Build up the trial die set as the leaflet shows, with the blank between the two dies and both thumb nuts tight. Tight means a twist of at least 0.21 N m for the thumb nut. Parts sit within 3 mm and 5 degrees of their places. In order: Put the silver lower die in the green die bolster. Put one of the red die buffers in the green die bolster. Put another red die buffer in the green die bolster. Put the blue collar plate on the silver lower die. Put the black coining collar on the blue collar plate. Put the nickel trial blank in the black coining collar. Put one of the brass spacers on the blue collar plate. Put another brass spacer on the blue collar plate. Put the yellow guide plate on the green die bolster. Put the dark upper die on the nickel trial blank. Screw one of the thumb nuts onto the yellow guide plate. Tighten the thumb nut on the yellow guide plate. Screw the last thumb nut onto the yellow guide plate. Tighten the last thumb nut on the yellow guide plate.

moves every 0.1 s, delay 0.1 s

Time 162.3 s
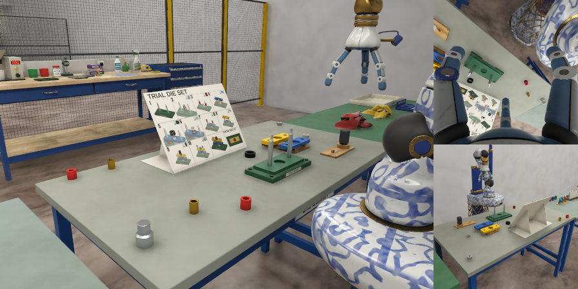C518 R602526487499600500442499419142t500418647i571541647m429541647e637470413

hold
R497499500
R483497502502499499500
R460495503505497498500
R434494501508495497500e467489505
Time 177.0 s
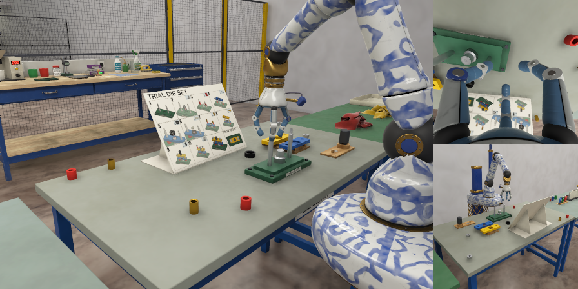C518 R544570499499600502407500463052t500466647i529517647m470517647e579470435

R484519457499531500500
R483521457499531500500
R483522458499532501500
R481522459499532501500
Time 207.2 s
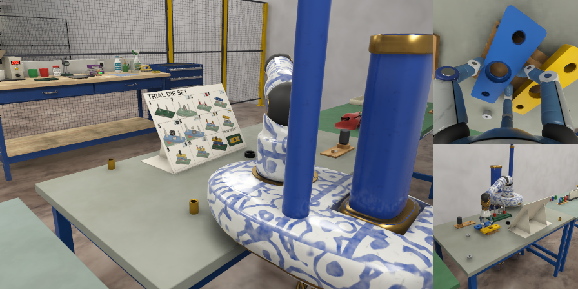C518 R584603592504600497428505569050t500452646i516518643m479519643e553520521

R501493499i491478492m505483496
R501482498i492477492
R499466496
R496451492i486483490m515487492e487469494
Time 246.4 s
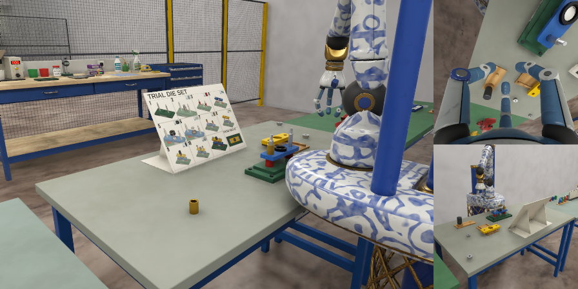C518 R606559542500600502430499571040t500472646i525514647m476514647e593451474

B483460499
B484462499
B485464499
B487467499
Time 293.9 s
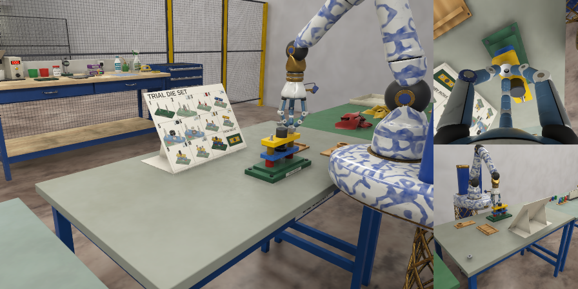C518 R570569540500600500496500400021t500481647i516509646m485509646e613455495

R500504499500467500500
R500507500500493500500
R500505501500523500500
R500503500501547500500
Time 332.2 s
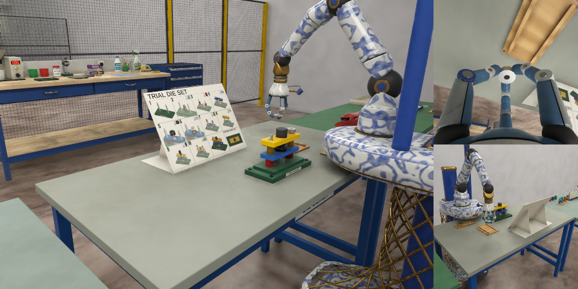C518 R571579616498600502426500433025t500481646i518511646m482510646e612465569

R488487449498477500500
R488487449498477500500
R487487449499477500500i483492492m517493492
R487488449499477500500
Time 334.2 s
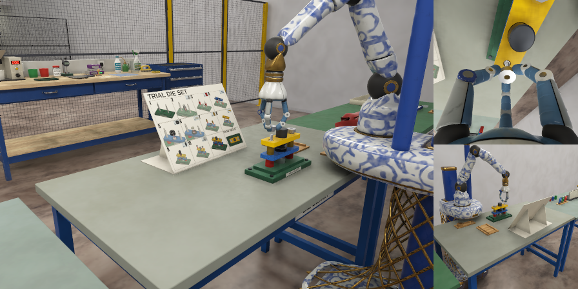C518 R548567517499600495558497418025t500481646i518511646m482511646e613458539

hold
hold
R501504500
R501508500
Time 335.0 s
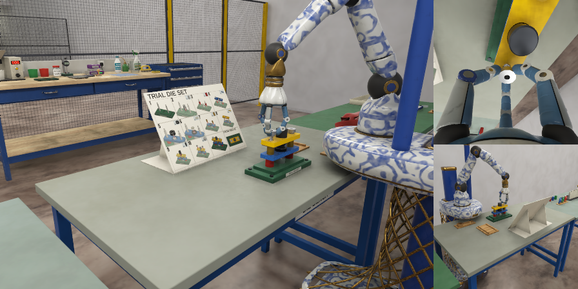C518 R548572517499600495557497418025t500481646i518511646m482511646e611459539

R500504500
hold
hold
R500500500500522500500
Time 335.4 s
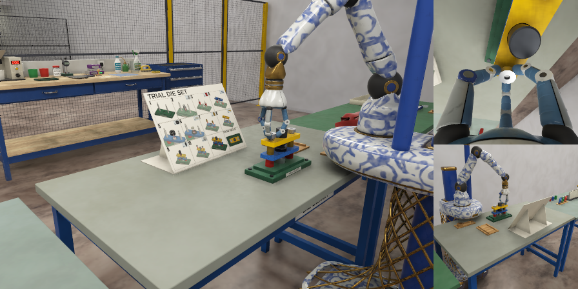C518 R548574517499600495557497418025t500482646i518512646m482511646e610460539

R501500500500545500500
R502500500500553500500
R502500500500553500500
R502500500500554500500
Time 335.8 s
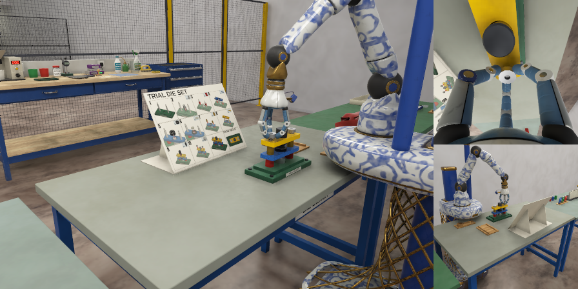C518 R549574517496600497487496401025t500482646i518511646m482512646e612459535

R501500499500553500500
R501500499500553500500
R501500499500554500500i481494491m517491491e503500485
R501500499500554500500
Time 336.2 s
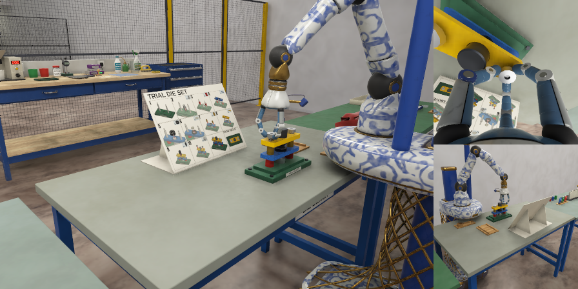C518 R549574517495600500425496434025t500482646i518511646m482512646e613459532

R500500498501553500500
R500500499501554500500
R500500499500553501500
R500500499500553501500
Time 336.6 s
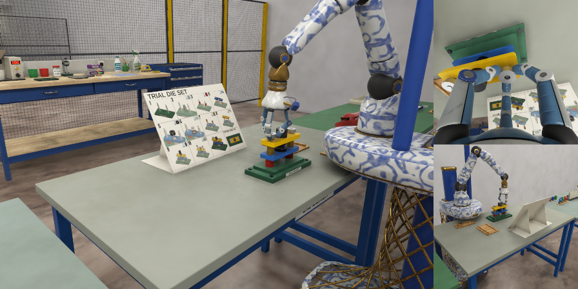C518 R549574516497600504401497510025t500482646i518512646m482512646e613459525

R499500499500550500500
R499500500500531500500
hold
hold
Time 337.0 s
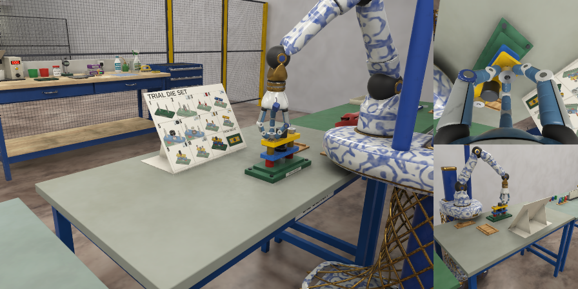C518 R549574516499600505422497562025t500482646i518512646m482512646e613461522

R500500501501500500500
hold
R500500501500500500500
Rt500507497i486495494m513494494
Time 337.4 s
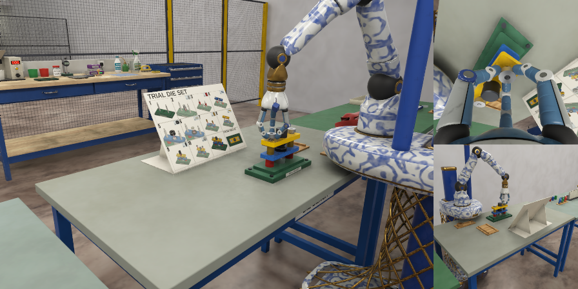C518 R549574516499600505422496563025t500482646i518512646m482512646e613461521

Rt500503499i495499498m505498498
R500499501t500499500i501500500m499500500
Rt500499500i501501500m499501500
R500497501t500498500i501501500m498501500
R499491501497500500500t500498500i501502500m498501500
R498486502495496499500t500500501i500499500m502497500
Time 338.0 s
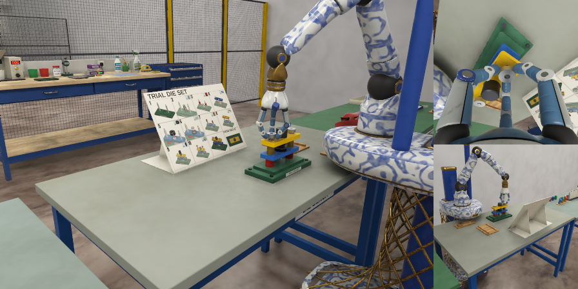C518 R549573516499600505422496563030t500479647i521513647m481513647e613460522

R499489502496477499500t500503499i497497499m503497499
R499496500498457499500t500508497i490493496m510493496
R500499500500448500500t500513494i484490492m515491492e499500505
R500500500500446500500t500500501i498499501m501499501
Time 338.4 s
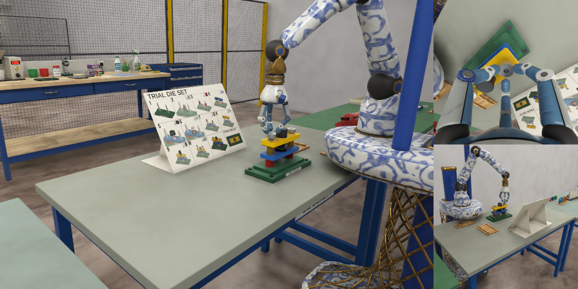C518 R549569517500600500406500533023t500481646i518510646m483510646e614459526

R500500499500446499500t500499501i501500501m500500501
R499500500500446499500t500493504i507504505m493504505
R500500500500447500500
R501499500499447500500t500498501
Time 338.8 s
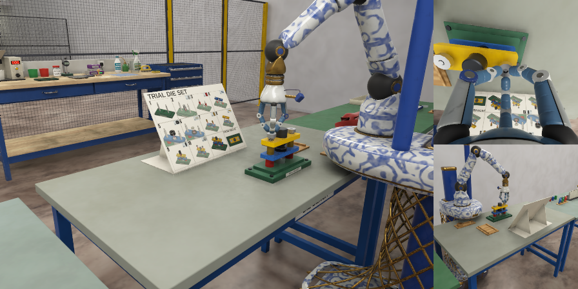C518 R548569517500600500412500453015t500484646i514508645m487507645e613459529

R500499500500446500500
R499500500500446500500
R500500500500446499500
R500499501500447499500
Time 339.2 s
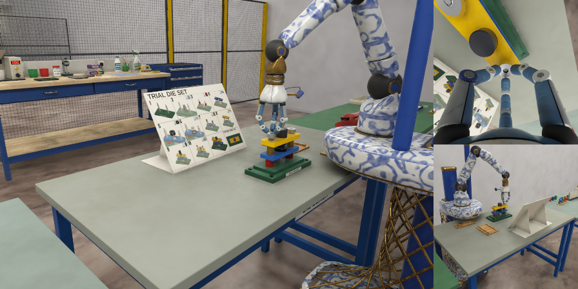C518 R548569516500600500475500403020t500482647i516509647m485509647e613459533

R500500501500447500500e499500505
R501500500500446500500
R501500499500446500500
R500500500500447500500
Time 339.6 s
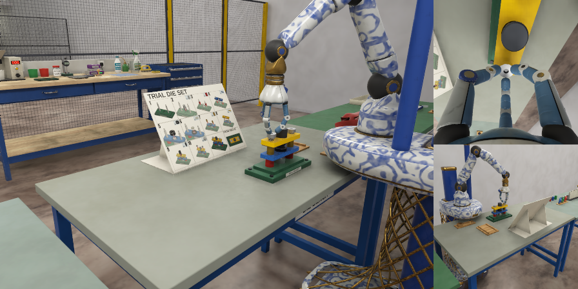C518 R549569517500600500554500416020t500482647i516509647m484509647e612459536

R500500500500447500500
R500500500500450499500
R500504501500469499500
R500507500499494500500
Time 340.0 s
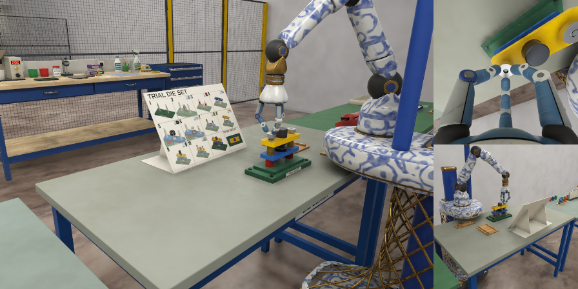C518 R549569517500600501598500480020t500482647i516509647m484509647e611460540

R500505500500523501500
R500504500500547501500e502499488
R500504500500558500500i499502500m499500501
R500504500500559500500m498500501
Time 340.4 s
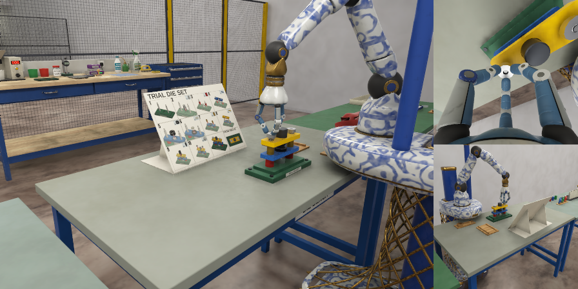C518 R549570517500600500589500455020t500482647i517508646m485509646e611459538

R500504500500559500500
R500504500500560500500
R500503500501560500500i498503501
R500503500501559500500t500499500m497501501
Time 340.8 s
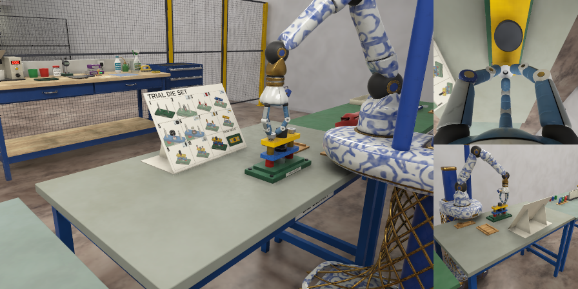C518 R549570517500600499522499402020t500482647i517508646m485509646e612459534

R500504500500559500500i498503501
R499504501500560500500i498504501
R499504501500560500500i499504501m498501502e500502487
R499504501500559500500
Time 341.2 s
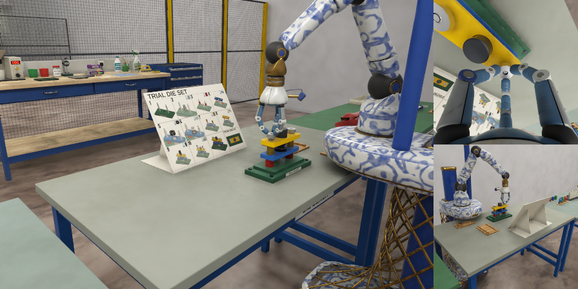C518 R549570516500600500438500422021t500481647i516508646m484509646e612459531

R500504501501559500500t500501500i499504501
R500504501501559500500
R500504501500559500500
R500504501500560500500
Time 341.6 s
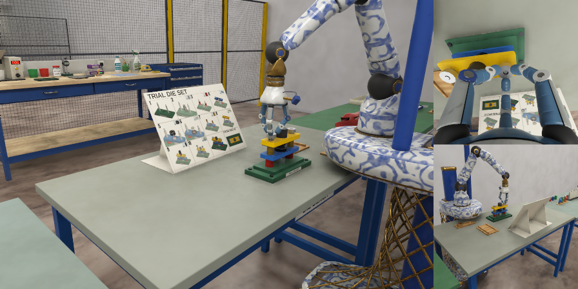C518 R549570516500600500400500498021t500481647i516509646m484509646e613459526

R500504501500559500500m497501502
R500504501500559500500
R500504501500560500500e500504485
R500504501500560500500e500504483
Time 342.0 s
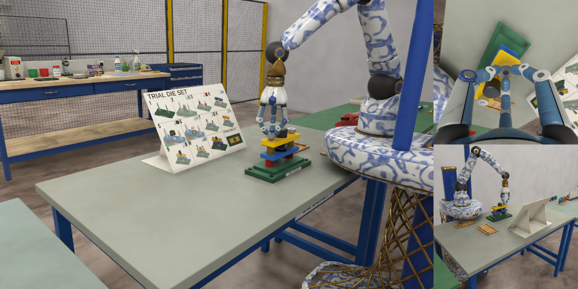C518 R548570517499600500444500583020t500482647i516509647m484509646e614460521

R501504500500560500500i499504501
R501504501500559500500
R501504501500559500500
R501504500500559500500
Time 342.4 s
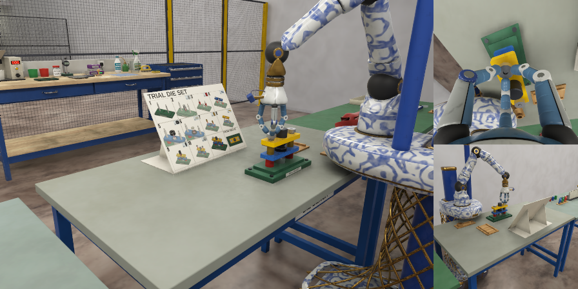C518 R548570517500600500529500596021t500482647i516511647m485509646e615461515

R500504500501559500500i500499500m495501502
R500504500501559500500i501497499
R500504500500560500500m494501502e501509479
R500504500500556500500m494501503e501511476
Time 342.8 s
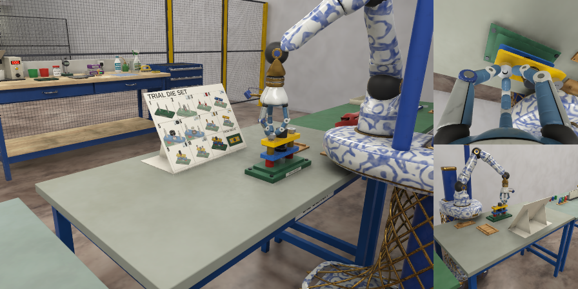C518 R549571517500600500592500538021t500481647i516511647m486509646e616464508

R499503500501535500500i500499500e501508482
R499503500501513500500i500499500m494502503
hold
Rm500499500
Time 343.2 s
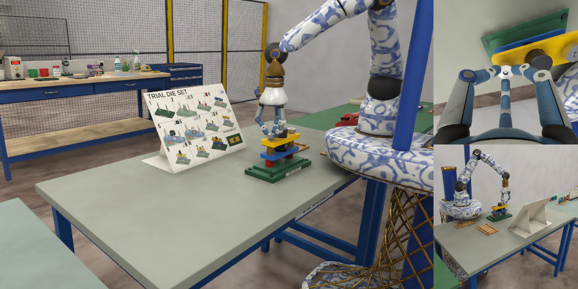C518 R548571516500600500600500498024t500482646i517510647m480511649e616465504

Rt500499501i499498500m503499498
R501498501m504498498
R501495501500497500500m504499498e503501495
R500496501500476500500e502499499
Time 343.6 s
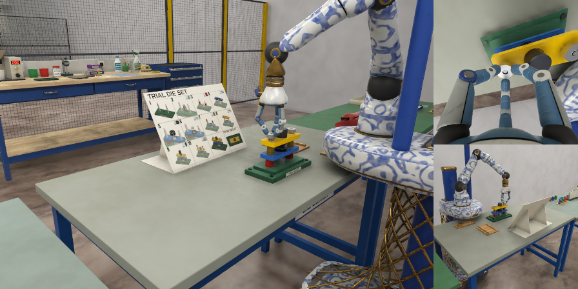C518 R549570517500600500600500498022t500481647i516509647m482510647e616465504

R500498500500454500500i500501500e500495510
R499499500500445500500i500501500
R500499500499442500500
R500499500499442500500
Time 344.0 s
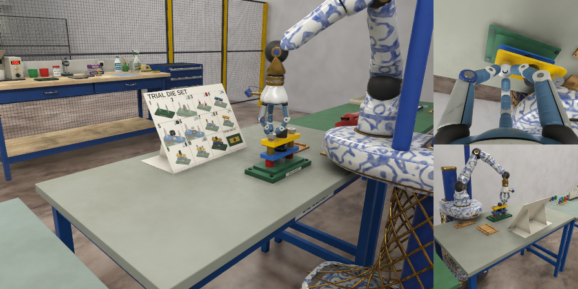C518 R549569517500600500571500570021t500481647i516509647m484510647e617463509

R500500500500442500500
R500500500500443500500
R500499500500443499500
R500499501499442499500
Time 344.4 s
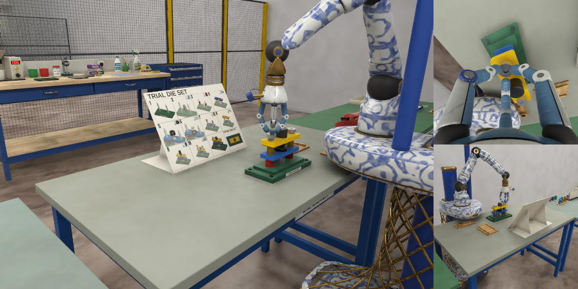C518 R549569517500600500502500600021t500481647i516509647m484510647e616461515

R499500500499442500500
R500500500500442500500
R500500500500442500500
R500500500499442499500
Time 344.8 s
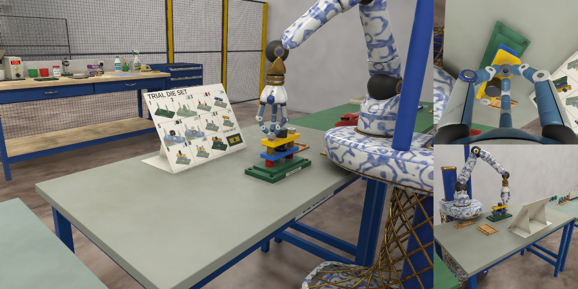C518 R549569517500600500423499564021t500481647i516509647m484510647e615460521

R500500500500443499500
R500500500500443500500
R500500500499442500500e499499507
R500499501500442499500
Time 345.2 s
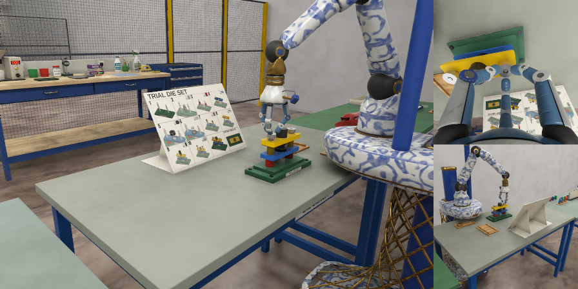C518 R548570517500600500402500482021t500481647i516509647m484510647e614459525

R500499500500442499500
R500500500500442500500
R500500500500443500500
R500500500500443499500
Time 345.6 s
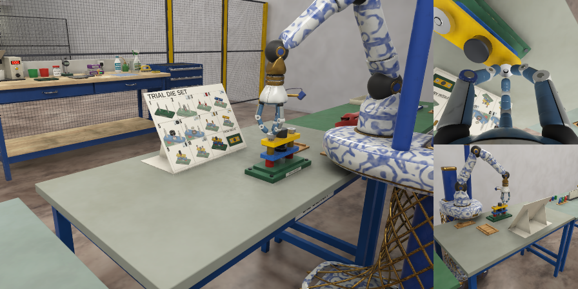C518 R549569517500600500452500412021t500481647i516509647m484510647e613459529

R500500500500442499500
R500500500500442500500
R501500500499442500500e500500506
R500499500500442500500
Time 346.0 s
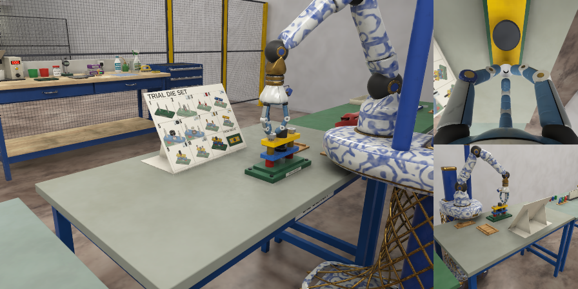C518 R548570517500600500538500407021t500481647i516509647m484510647e612459533

R500499500500443500500
R500500500500442500500
R500501501500446499500
R500504500500467500500
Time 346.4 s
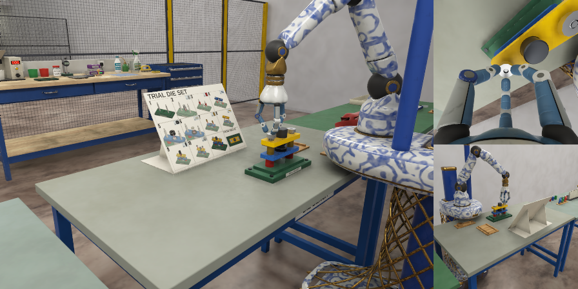C518 R548569517500600500595500470021t500481647i516509647m484510647e612459536

R500507500500493500500
R501505500500523500500
R500504501500547500500
R500503500500557500500t500501499
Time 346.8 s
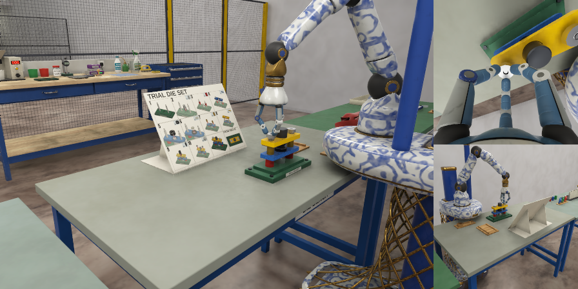C518 R549571516500600500593500465021t500481647i516508646m484510646e611460537

R500503500500559500500e502500487
R500503501500559500500
R500503500501559500500i500502500m499499501
R500503500501560500500
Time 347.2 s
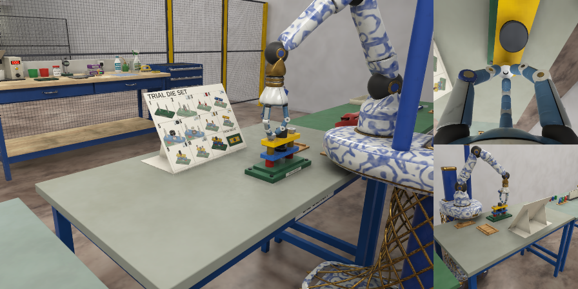C518 R549571517500600499533499406021t500481646i516508646m485510646e612459533

R500503500501560500500i499503501
R501503501500559500500m498498502
R501503501500559500500
R501503500500559500500m497498502
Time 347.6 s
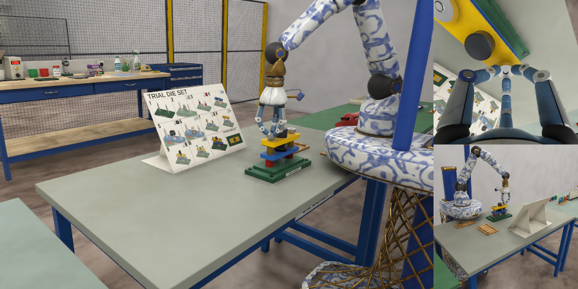C518 R548571517500600499438499422021t500481646i516510647m485510646e613459529

R501504500500559500500e500502486
R501504501500560499500i500500499
R501504500500560499500m496498501
R501504500500559499500
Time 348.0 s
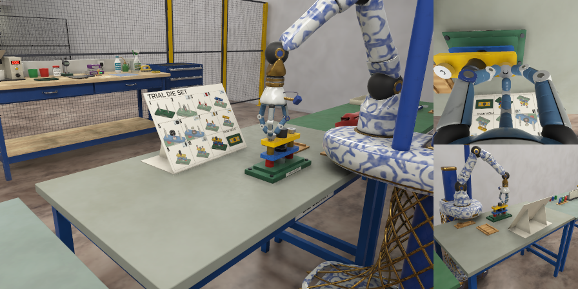C518 R548571517499600500401499488021t500481646i516510647m485510646e613459525

R501504500500559500500
R501503500500559500500i499499500m495498502
R501503500500560500500t500500501e501504485
R500503500500559500500t500500501m496498502
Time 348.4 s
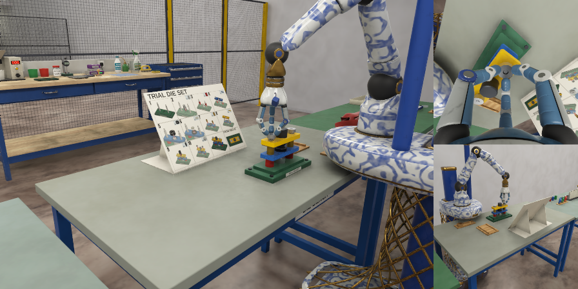C518 R549571517500600500427500569022t500482646i517510647m483509647e614460521

R500503500500559500500i499499500m500499500
R500503500501559500500m503501499
R500503500501559500500i499498500
R500503500501559500500t500499501e501506481
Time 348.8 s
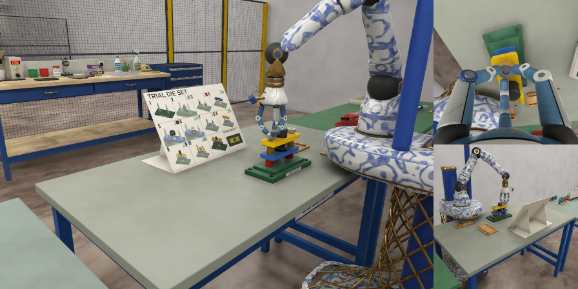C518 R549571516500600500518500598022t500482646i517510647m482509647e615462513

R500503501501560500500i498498500m502501499
R500504501501560500500
R500504501501559500500e502511475
R500504501501559500500t500499501i498499499e502513472
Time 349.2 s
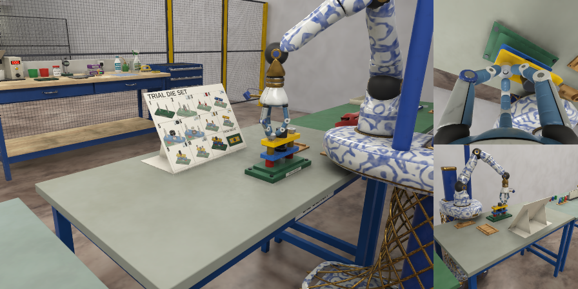C518 R549571517500600500582500557021t500482647i516509647m484509647e616464508

R500504500501556500500e501513476
R500504501501535500500e499509485
Ri498498499
R501503501500503499500t500498500
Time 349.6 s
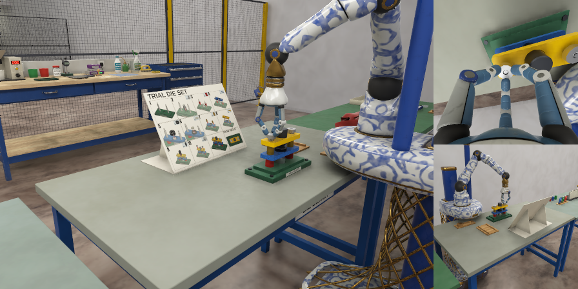C518 R548571516499600500600501498021t500482647i516510647m483510647e617468499

Ri499498499
hold
Rt500498501
R500499500m501500500
R500496500500496500500
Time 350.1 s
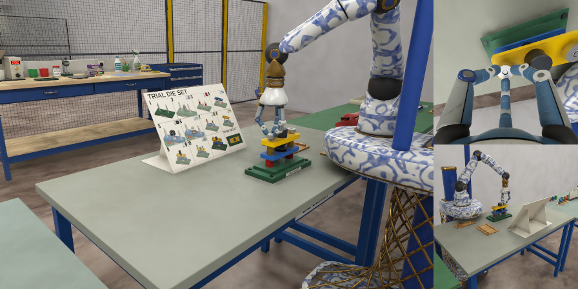C518 R549571517500600500600500497021t500481646i516509646m483509647e617468499

R500496501500476500500t500499501
R500498500500454500500t500501500i501501501
R499499500500445500500
R500499500500442499500
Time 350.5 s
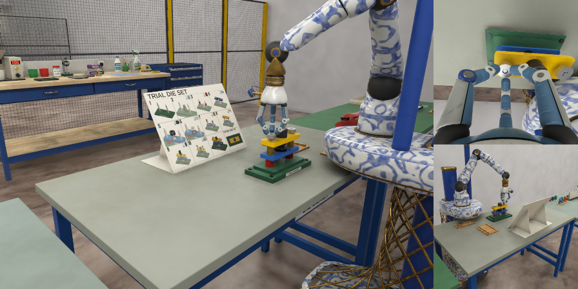C518 R549570517500600500590500543021t500480647i515508646m484509646e617465503

R500499500500442499500
R500499500499443500500e499494515
R500500500499443500500
R500500500499443500500
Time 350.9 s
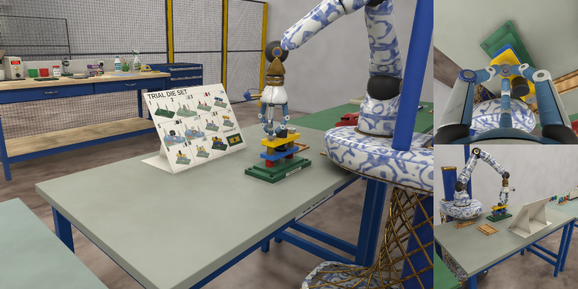C518 R549570517500600500513500599021t500481647i516509647m484509646e616462512

R500499501499442500500
R500499501500442500500
R500500500500443499500
R500500499500442499500
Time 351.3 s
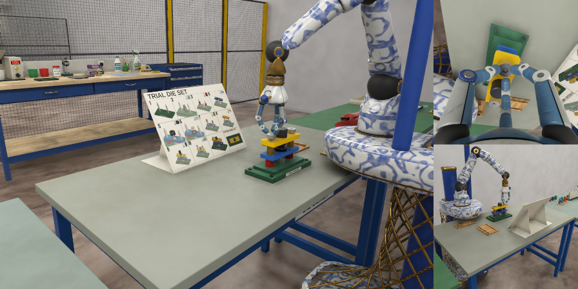C518 R549570517499600500440499580021t500481647i516509647m484509646e615460517

R500500500499442500500e498499509
R500500500499442500500
R500500500500442499500
R500499501500443499500
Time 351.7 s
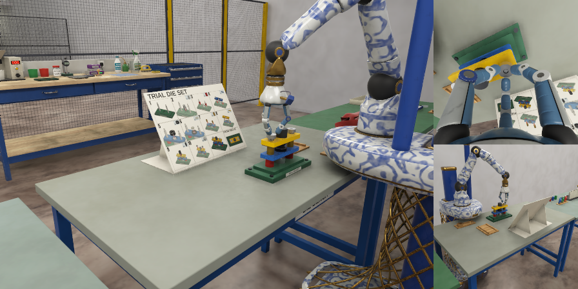C518 R549570517500600500400500492021t500481647i516509647m484509646e614459523

R500499500500443500500
R500500500500443500500
R500500500500442499500
R500500500500442499500e498500506
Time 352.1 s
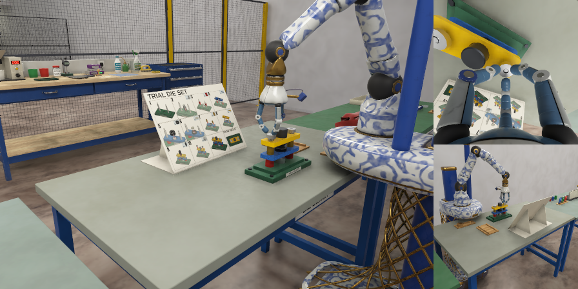C518 R549570517500600500434500425021t500481647i516509647m484509646e614459527

R500500500499442500500
R500500500499442500500
R500500500500443500500
R500500500500443500500
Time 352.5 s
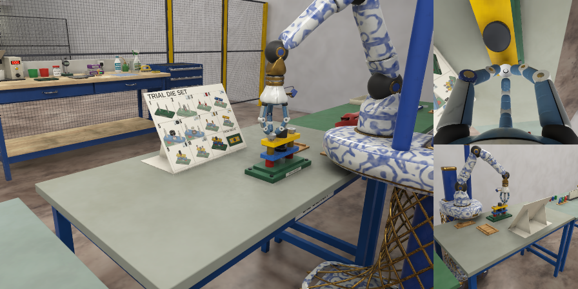C518 R548570517500600500516500401021t500481647i516509647m484509646e613459530

R500499500500442500500
R500499500500442500500e499500506
R500500500500442500500
R500501500500446500500
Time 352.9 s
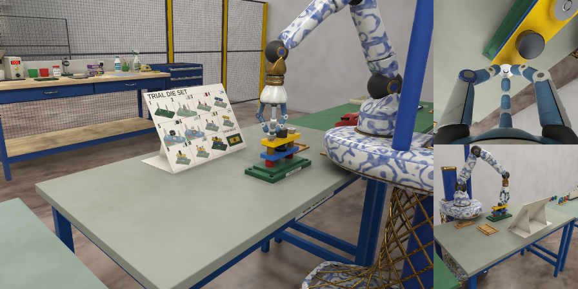C518 R548570516500600500587500450021t500481647i516509647m484509646e612459534

R500504501500467500500
R500507500500493500500
R501505499500523500500
R501503500500547500500m499500501
